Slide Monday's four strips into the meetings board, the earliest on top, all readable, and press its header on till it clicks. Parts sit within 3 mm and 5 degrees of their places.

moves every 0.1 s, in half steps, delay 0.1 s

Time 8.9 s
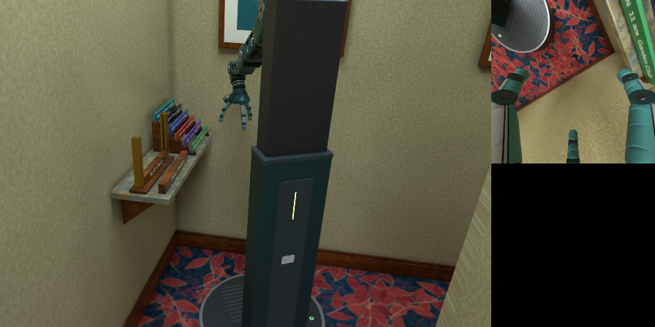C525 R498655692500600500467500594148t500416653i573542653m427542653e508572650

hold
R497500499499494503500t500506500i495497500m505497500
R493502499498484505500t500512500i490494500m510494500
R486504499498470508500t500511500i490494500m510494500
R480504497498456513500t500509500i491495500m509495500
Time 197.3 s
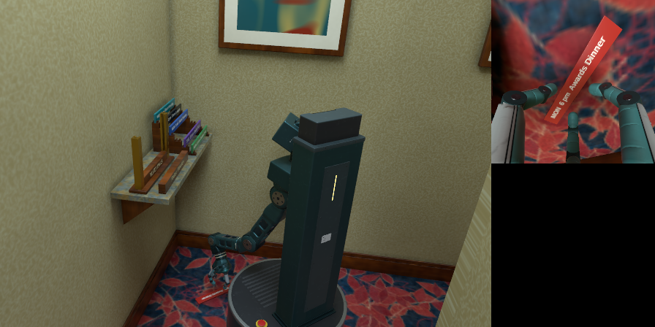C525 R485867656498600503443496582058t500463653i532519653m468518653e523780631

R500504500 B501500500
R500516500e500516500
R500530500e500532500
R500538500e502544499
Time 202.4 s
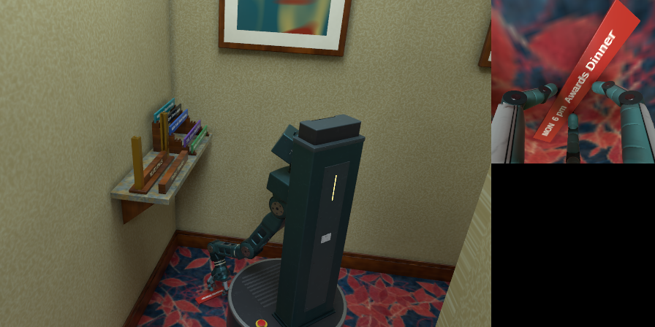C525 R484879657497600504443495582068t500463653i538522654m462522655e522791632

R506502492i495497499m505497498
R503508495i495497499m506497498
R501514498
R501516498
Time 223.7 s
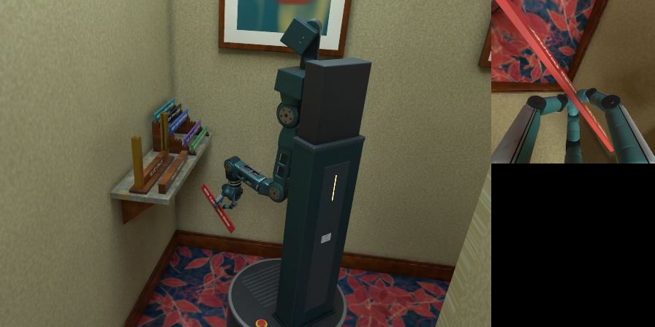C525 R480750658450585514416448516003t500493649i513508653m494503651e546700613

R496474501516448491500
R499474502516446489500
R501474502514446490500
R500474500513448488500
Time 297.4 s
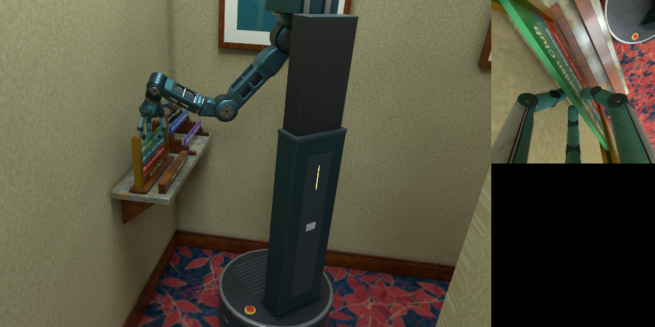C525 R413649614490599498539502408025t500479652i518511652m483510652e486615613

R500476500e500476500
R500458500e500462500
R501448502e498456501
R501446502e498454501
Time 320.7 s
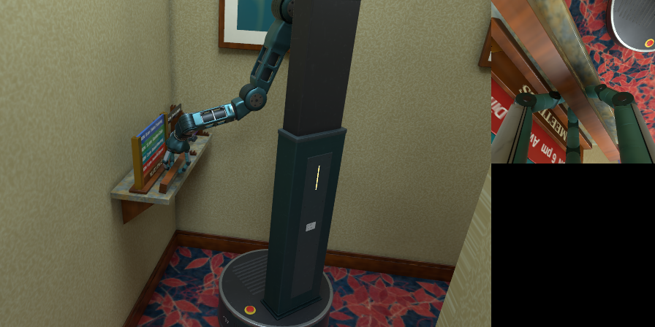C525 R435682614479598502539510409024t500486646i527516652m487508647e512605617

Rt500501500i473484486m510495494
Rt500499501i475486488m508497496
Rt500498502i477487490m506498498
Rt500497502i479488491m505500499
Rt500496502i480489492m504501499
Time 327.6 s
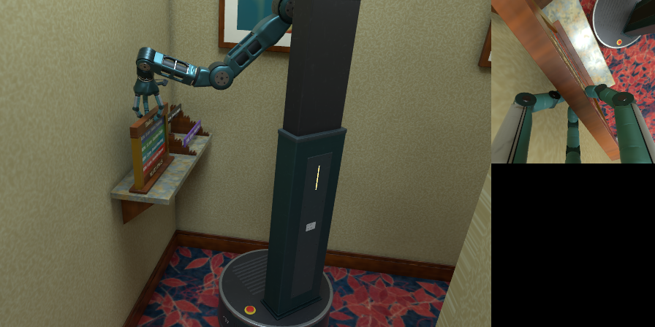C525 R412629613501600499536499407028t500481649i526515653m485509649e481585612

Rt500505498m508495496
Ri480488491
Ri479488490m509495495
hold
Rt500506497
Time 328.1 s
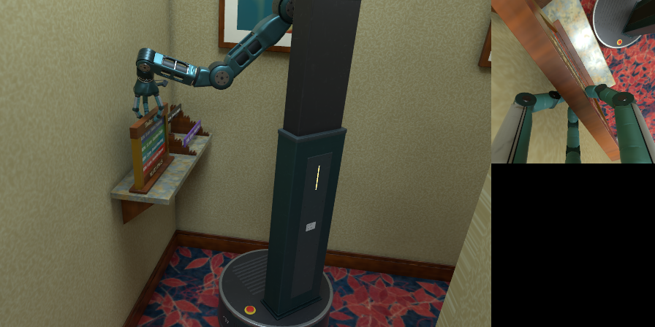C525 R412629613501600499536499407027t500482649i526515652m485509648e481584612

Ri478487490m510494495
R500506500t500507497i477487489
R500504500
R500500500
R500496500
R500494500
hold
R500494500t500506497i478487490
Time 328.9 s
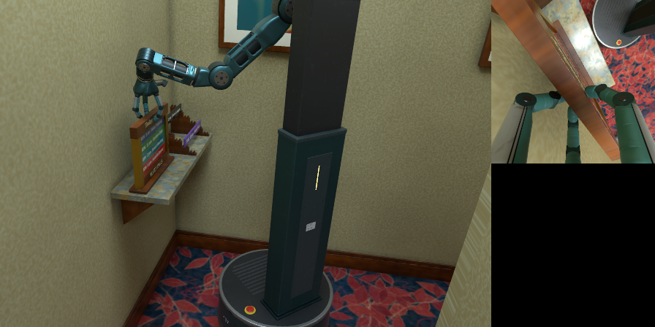C525 R412629613501600499536499407028t500482649i526515652m485509649e481585612

hold
Rt500505498i479488491m509495496
hold
Rt500504498i480488491m508496496
R500496500t500504498i481489491m507496496
Rt500498500i487492494m501499498
Rt500488502i498499498m490506502
Rt500481503i507504499m482510503
Rt500481503i508505500m481511504
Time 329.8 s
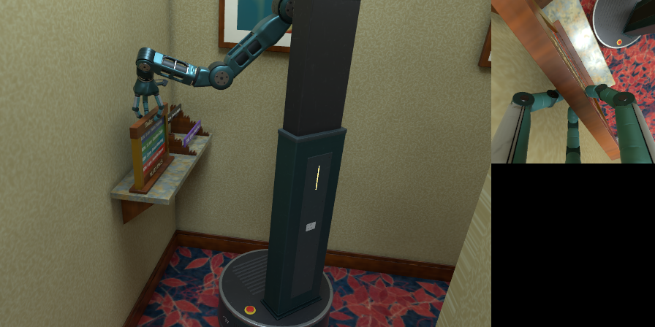C525 R412628613500600499536499407042t500471651i528516652m478513650e481584612

Rt500490501i508505500m487507502
Ri504502501m495503501
Ri501500500
R502498499
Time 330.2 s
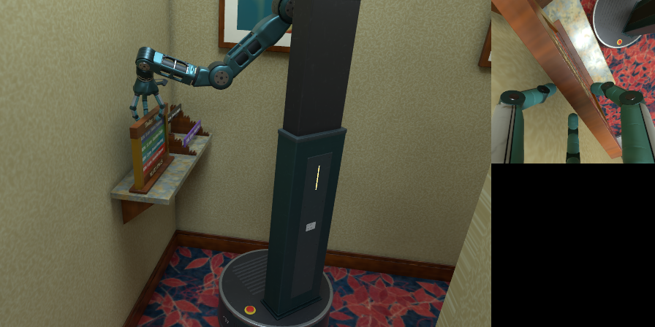C525 R412628613500600499536499407063t500461652i535520653m466520653e481584612

R502480501501500504500
R506460500500500508500
R523448502502500516500
R547450504504500522500
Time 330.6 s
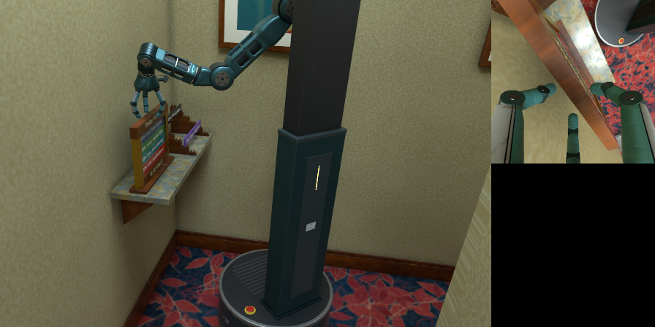C525 R413621614494600500536502407063t500461652i535520652m466520653e483587612

R572466507505498528500
R589484509506498529500
R599496506505498532500
R601498504505500532500
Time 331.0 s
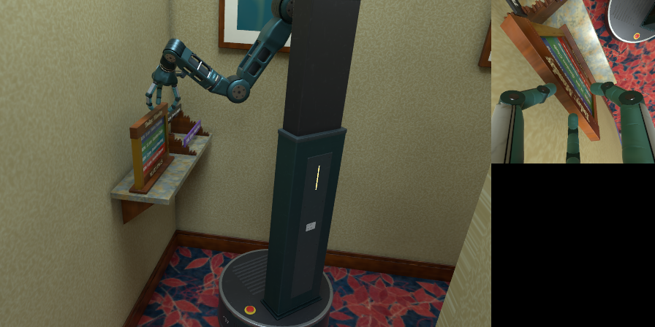C525 R429616615473596503536513408063t500461652i535520652m466520653e503600614

R594498502506500529500
R583496502505500526500
R563496502503498520500
R544498503502500514500
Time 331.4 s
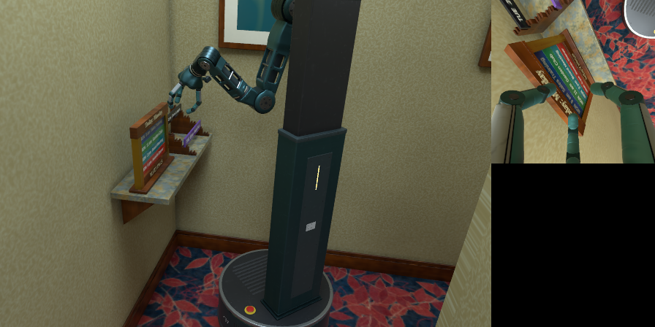C525 R446615615455589506533522408063t500461652i535520652m466520653e524608619

R521500502502500506500
hold
hold
hold
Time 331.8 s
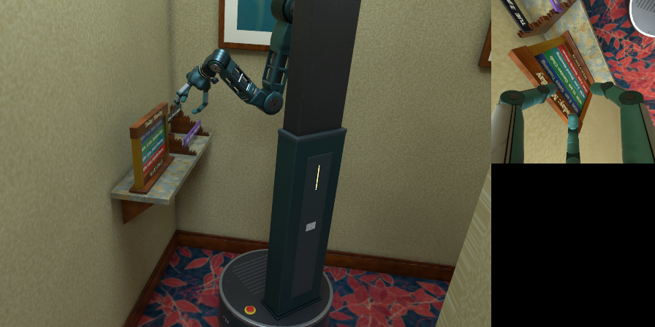C525 R448615616453588506532524408063t500461652i535520652m466520653e528609620

hold
R502500499
hold
hold
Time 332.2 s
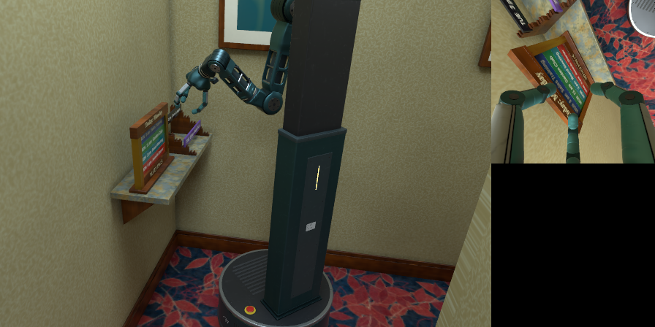C525 R449615616453588506532524408063t500461652i535520652m466520653e528609620

hold
hold
hold
hold
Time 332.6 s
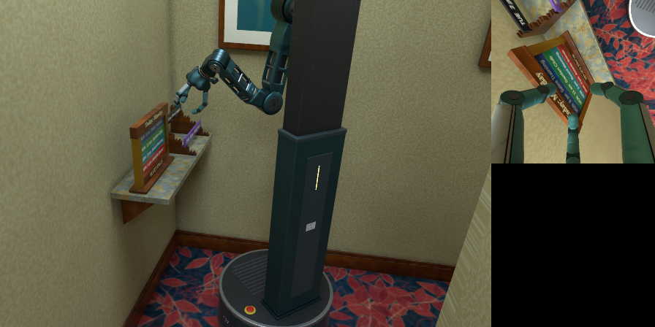C525 R448615616453588506532524408063t500461652i535520652m466520653e528609620

hold
hold
hold
hold
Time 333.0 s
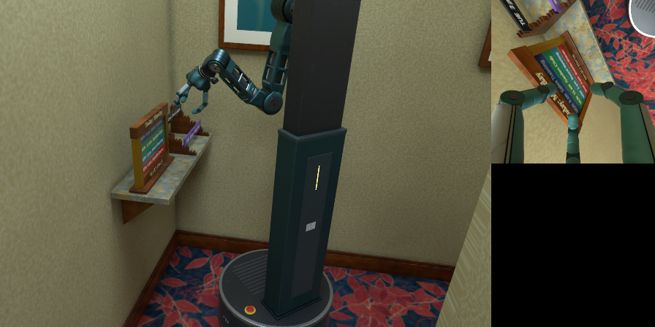C525 R449615616453588506532524408063t500461652i535520652m466520653e528609620

done
